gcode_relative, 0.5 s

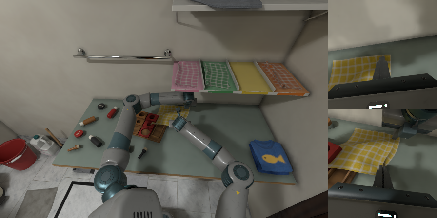R 597 371 18, 46 43 -78, 71 -71 2, 2. L 752 466 18, 37 36 -85, 71 -71 1, 0. Base. Camera 107 -87 834, 44 56 -71, 77 -63 -3

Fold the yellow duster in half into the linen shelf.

T1 G91 G1 X-2.5 Y2.1 Z0.9 A0.0 B0.0 C0.0 S1.3
T2 G91 G1 X-1.7 Y1.9 Z-0.1
